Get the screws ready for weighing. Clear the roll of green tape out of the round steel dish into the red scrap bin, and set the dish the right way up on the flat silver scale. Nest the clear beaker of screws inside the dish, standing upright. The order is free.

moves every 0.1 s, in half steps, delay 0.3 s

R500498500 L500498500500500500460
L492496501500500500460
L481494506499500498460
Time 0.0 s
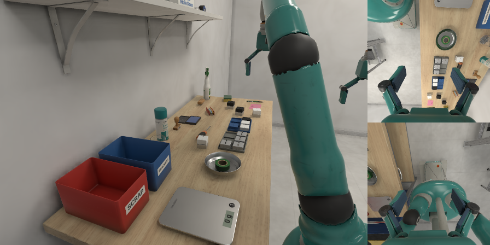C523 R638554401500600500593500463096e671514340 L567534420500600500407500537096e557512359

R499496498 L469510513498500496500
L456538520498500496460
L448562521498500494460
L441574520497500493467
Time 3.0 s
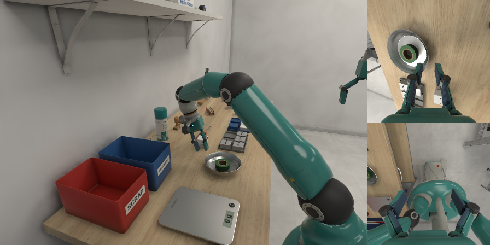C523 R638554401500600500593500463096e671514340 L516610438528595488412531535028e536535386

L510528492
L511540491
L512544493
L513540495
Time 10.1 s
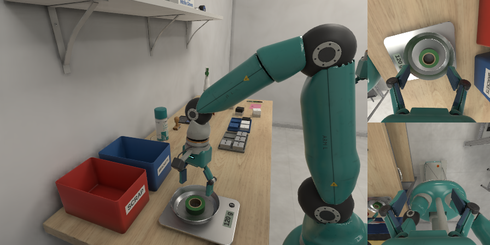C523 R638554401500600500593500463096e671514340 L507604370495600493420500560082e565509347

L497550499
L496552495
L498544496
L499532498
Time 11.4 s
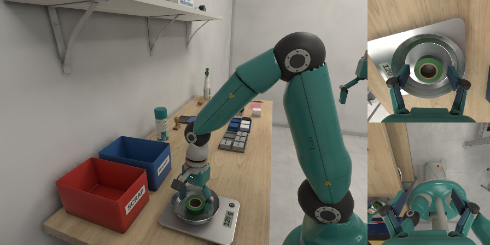C523 R638554401500600500593500463096e671514340 L506620370495600493420500560082e555512352

hold
hold
hold
L501470502
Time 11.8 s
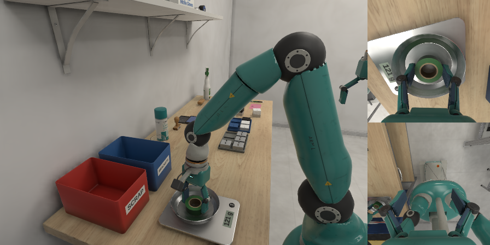C523 R638554401500600500593500463096e671514340 L506620370495600493420500560059e555512352

L502444504
L501434502
L500438500
L500462500
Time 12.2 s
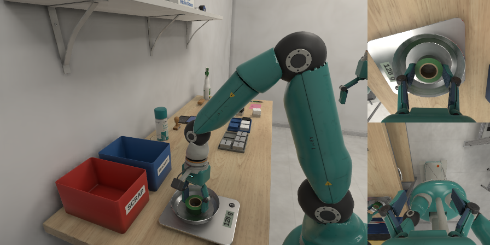C523 R638554401500600500593500463096e671514340 L506618370495600493420500560059e557511351

L500486500
hold
hold
hold
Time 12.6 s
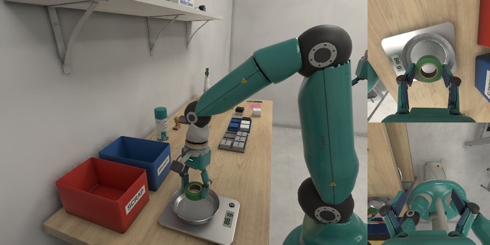C523 R638554401500600500593500463096e671514340 L506606370495600493420500560059e564509348

hold
L499498498
L499500498
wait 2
L500496500
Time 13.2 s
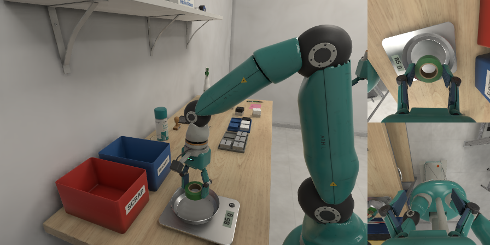C523 R638554401500600500593500463096e671514340 L506606370495600493420500560059e563509348

hold
L498488501
L494472500500504500500
L481458501500510500500
L461448505500516500500
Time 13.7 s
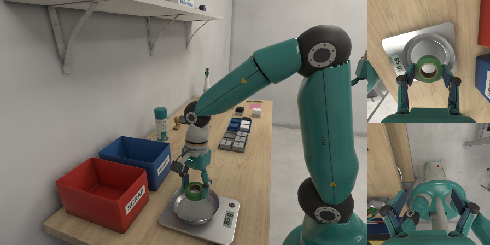C523 R638554401500600500593500463096e671514340 L506606370495600493420500560059e563509348

L438444508500524500500
L421446509500530500500
L411452511500536500500
L405458511498538501500
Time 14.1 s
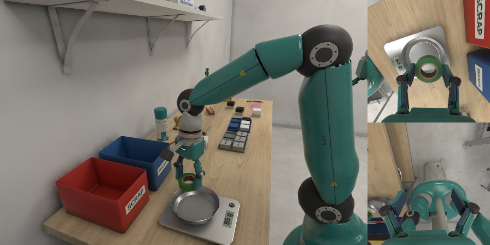C523 R638554401500600500593500463096e671514340 L500597371495600494426500568059e564509348

L401466511499538503500
L398476510501540502500
L397484508501540502500
L398490510501536502500
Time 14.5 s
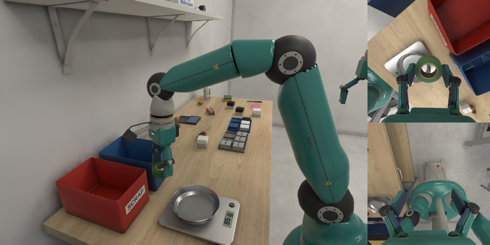C523 R638554401500600500593500463096e671514340 L480587374493600495448501585059e552513353

L407500510501530502500
L419512508501524502500
L440520505501518502500
L463524504500510500500
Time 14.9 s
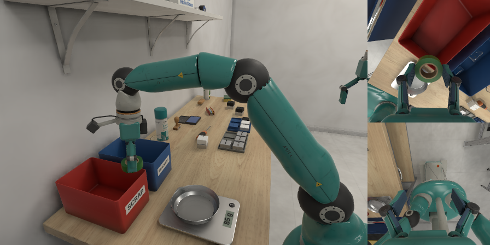C523 R638554401500600500593500463096e671514340 L457584376492600498474500597059e534523358

L481518501500506500500
hold
L500498500501500502500
hold
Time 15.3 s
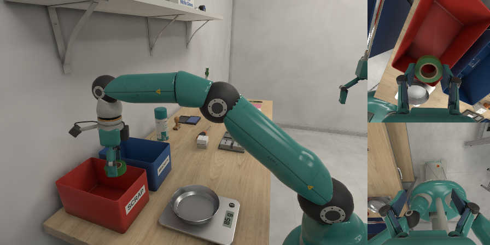C523 R638554401500600500593500463096e671514340 L446589377492600499485500599059e520535360

L500496500
hold
L499500498
L502514495
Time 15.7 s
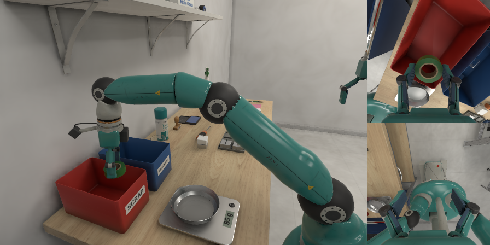C523 R638554401500600500593500463096e671514340 L446590377491600499486500599059e520536360

L503532492
L501554493
L498572494
L492582497
L491584499
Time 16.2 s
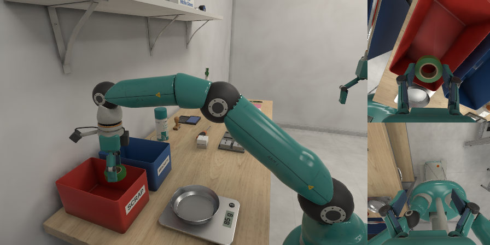C523 R638554401500600500593500463096e671514340 L446594376492600499486500599059e521535360

L493576499
L495564498
L497546497
L497530499
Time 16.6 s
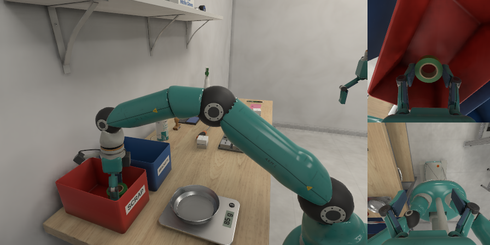C523 R638554401500600500593500463096e671514340 L445612375492600499486500599059e518539360

L497514499
hold
hold
hold
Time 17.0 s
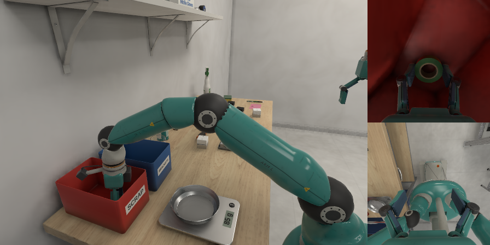C523 R638554401500600500593500463096e671514340 L444623375492600499486500599059e515542361

hold
L500498500500500500515
hold
hold
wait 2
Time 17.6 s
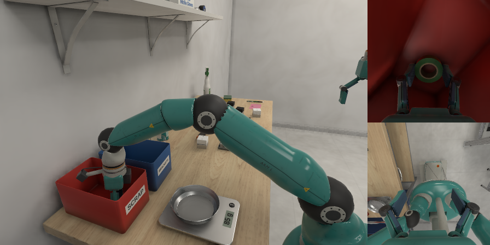C523 R638554401500600500593500463096e671514340 L443624375491600499486500599059e515543361

hold
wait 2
L502476499
L504456498
L504436498
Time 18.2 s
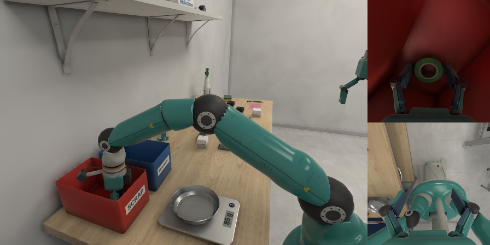C523 R638554401500600500593500463096e671514340 L443624375491600499486500599074e515543361

L504422500
L507406501
L510396502
L513394505498500501500
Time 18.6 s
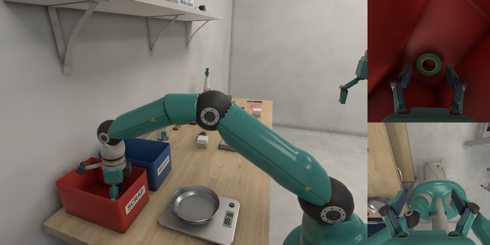C523 R638554401500600500593500463096e671514340 L444616375491600499486500599074e517540360

L516400513499498503500
L523416536499498507500
L534432562498498510500
L543456578496498512500
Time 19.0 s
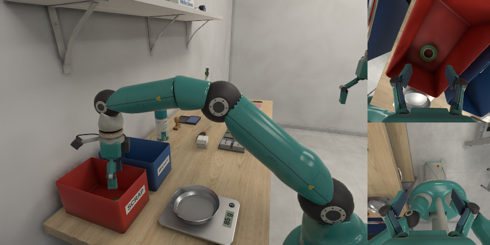C523 R638554401500600500593500463096e671514340 L446595376491600499486500599074e521534359

L548476584495496515500
L547488589496496517500
L546494591496496517500
L546500589496496517500
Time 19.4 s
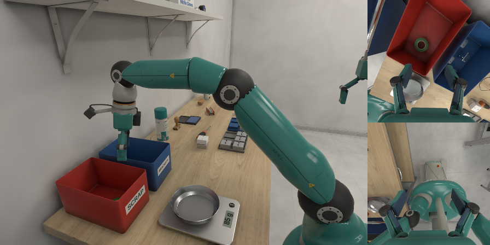C523 R638554401500600500593500463096e671514340 L453580388483599497484501599074e529528363

L543502588497496519500
L542504586498496520500
L543506588498496520500
L542508591497496519500
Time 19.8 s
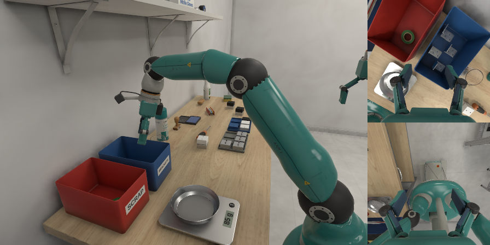C523 R638554401500600500593500463096e671514340 L464579408471595492481502598074e537524368

L542510591497496519500
L541516589497496519500
L538520586497498519500
L529528585496498517500
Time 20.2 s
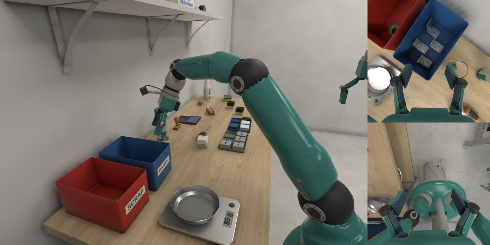C523 R638554401500600500593500463096e671514340 L473581428456589488477502597074e540526376

L517538584497498514500
L499548565499498513500
L484554541500498511500
L478546515500500506500
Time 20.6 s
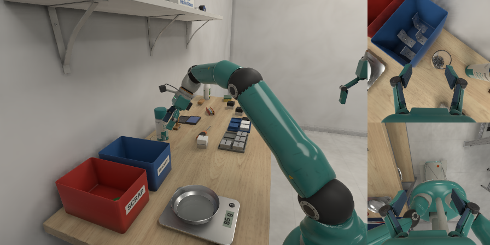C523 R638554401500600500593500463096e671514340 L481586447445582484474501597074e543535391

L478532500500500504500
L488514496
hold
L499496498
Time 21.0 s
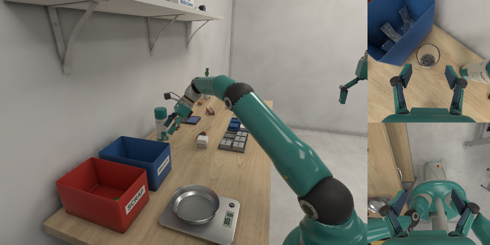C523 R638555401500600500593500463096e671514340 L480597458439577482473501596074e542546402

hold
hold
hold
L500502496500500500522
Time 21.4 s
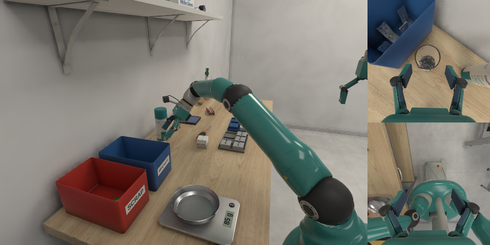C523 R638554401500600500593500463096e671514340 L478599457438577482473500596074e542547402

L497506493
L490512491
L482518492
L475528491
L470534491
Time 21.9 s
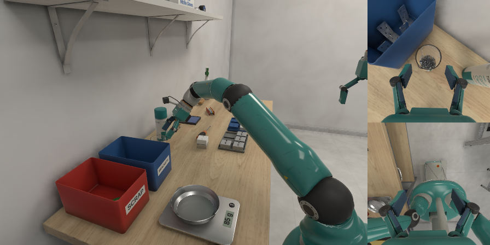C523 R638554401500600500593500463096e671514340 L478601457438577482473500596078e541547401

L472532490
L475526493
L481522495
L486518497
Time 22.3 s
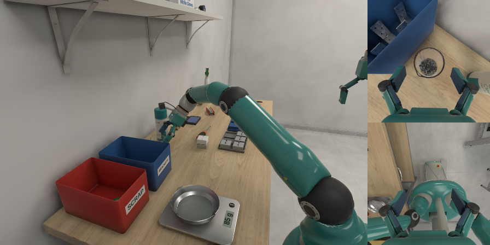C523 R638554401500600500593500463096e671514340 L472607455438577482473501596096e539549401

L492506497
hold
hold
hold
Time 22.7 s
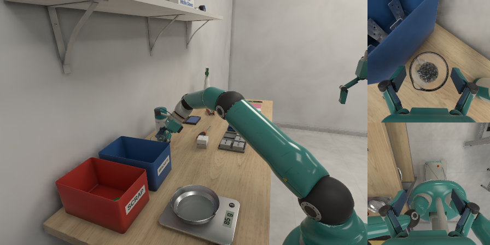C523 R638554401500600500593500463096e671514340 L468613454438577482473501596096e536552402

L500498500500500500460
hold
hold
hold
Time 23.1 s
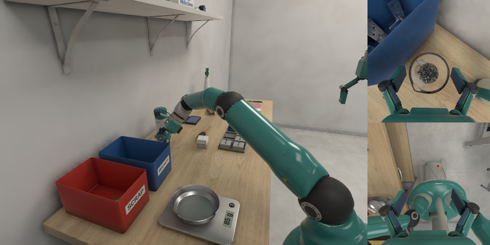C523 R638554401500600500593500463096e671514340 L468613454438577482473500596096e536552402

hold
hold
hold
hold
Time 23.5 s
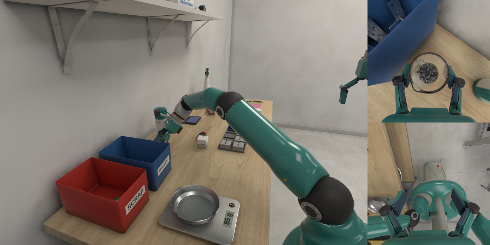C523 R638554401500600500593500463096e671514340 L468613454438577482473500596069e536553402

hold
L502480499
L504462498
L504448500
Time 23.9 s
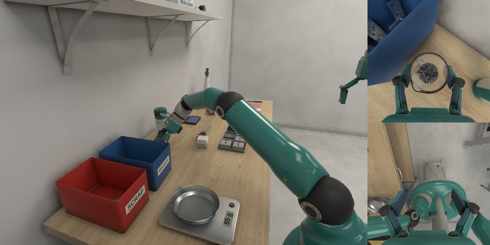C523 R638554401500600500593500463096e671514340 L468613454438577482473500596069e536552402

L507444501
L505448502
L503456503
L500472500
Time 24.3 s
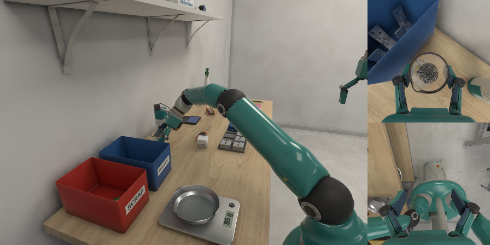C523 R638554401500600500593500463096e671514340 L469605454438577482473500596069e537550401

hold
L499496498
hold
L502492499
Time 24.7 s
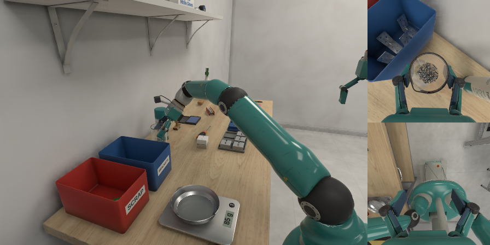C523 R638554401500600500593500463096e671514340 L469598454438577482473500596069e538549401

L499474498
L498452496
L502432490
L506418482
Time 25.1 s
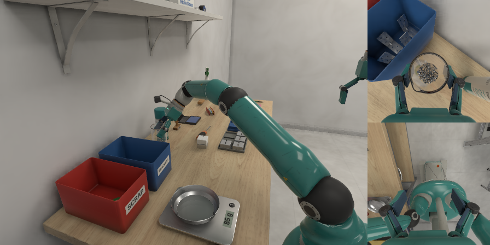C523 R638554401500600500593500463096e671514340 L469598454438577482473501596069e538549401

L513410469
L518408456
L525414440
L530424427
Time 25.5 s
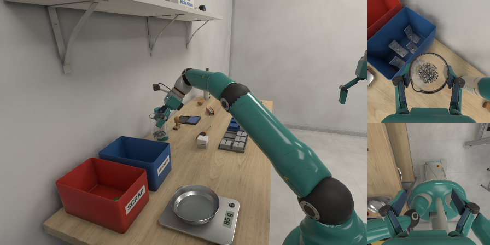C523 R638555401500600500593500463096e671514340 L470583452438577482473500596069e539546399

L535436416
L537450411
L540464408
L541474405
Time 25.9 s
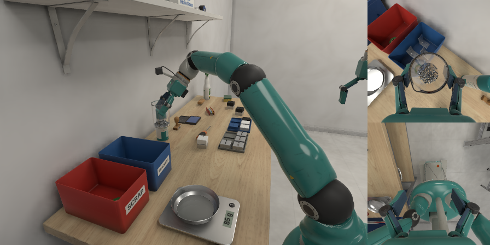C523 R638554401500600500593500463096e671514340 L476565438438576483473500596069e543530386

L540484403
L539494402
L540504403
L541512405
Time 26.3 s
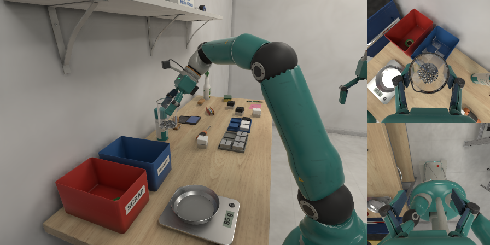C523 R638554401500600500593500463096e671514340 L485559417438576483473500596069e550516364

L542524407
L541534412
L537544418
L533554422
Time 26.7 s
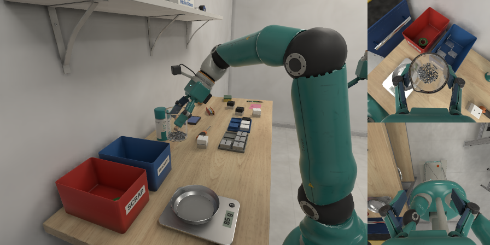C523 R638554401500600500593500463096e671514340 L494561396438576483473500596069e558510343

L528568432
L526578444
L518580460
L509576475
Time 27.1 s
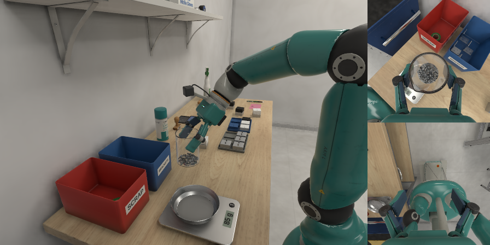C523 R638554401500600500593500463096e671514340 L502573378438576483473500596069e568509327

L504562488
L503544497
L502520499
hold
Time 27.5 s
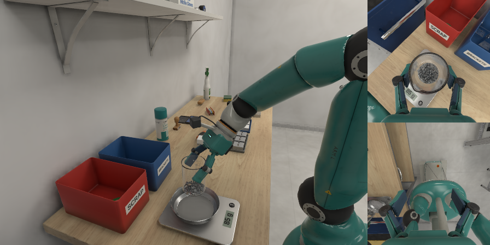C523 R638554401500600500593500463096e671514340 L505591370438576482473500596069e573509327

hold
hold
L500496500
hold
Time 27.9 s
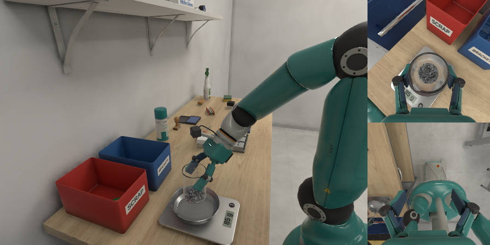C523 R638554401500600500593500463096e671514340 L505596370438577482473500596069e571508330

L500498500
L500512500
L502526499
L502536499
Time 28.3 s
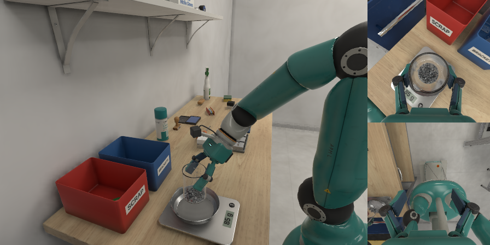C523 R638554401500600500593500463096e671514340 L505596370438577482473500596069e571508330

L500540500
L500532500
L499520503
L500510500
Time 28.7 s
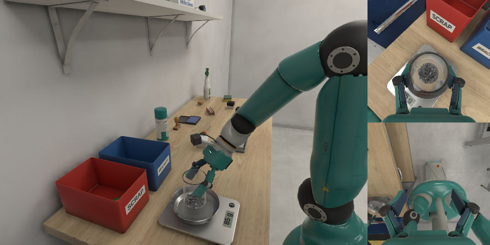C523 R638554401500600500593500463096e671514340 L505603370438576482473500596069e568508334

hold
hold
hold
hold
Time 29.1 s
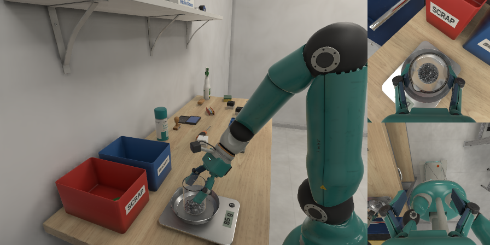C523 R638554401500600500593500463096e671514340 L505608370438577482473500596069e565509339

L500496500500500500521
hold
L500496500
hold
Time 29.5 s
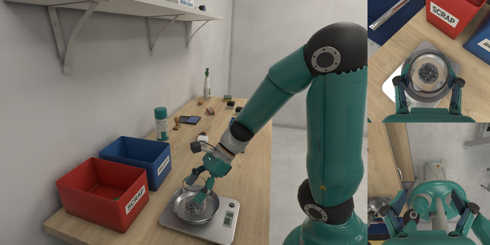C523 R638554401500600500593500463096e671514340 L505608370438577482473500596069e565509339

hold
hold
L502496499
L510484502
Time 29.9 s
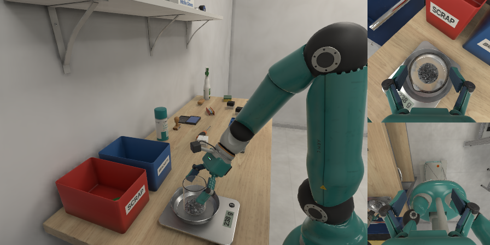C523 R638554401500600500593500463096e671514340 L505607370438577482473500596090e565509339

L521472504
L534458508
L541446509
L536434509
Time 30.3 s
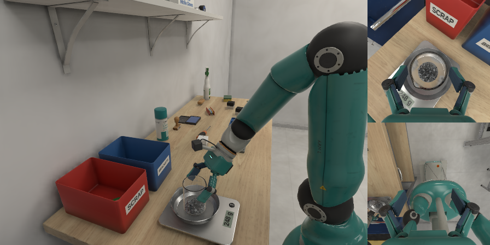C523 R638554401500600500593500463096e671514340 L507605371438577482473500596090e565508338

L528426504
L508430499
L490438496
L486452497500500500500
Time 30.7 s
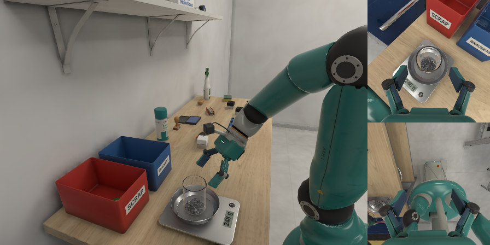C523 R638554401500600500593500463096e671514340 L515593373438576483473500596090e567510325

L491464499
L497480499
L500492500
hold
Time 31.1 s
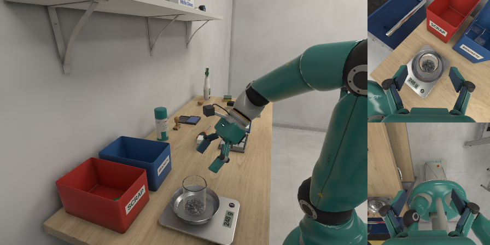C523 R638554401500600500593500463096e671514340 L514581372438577483473500596090e568512317

hold
hold
hold
hold
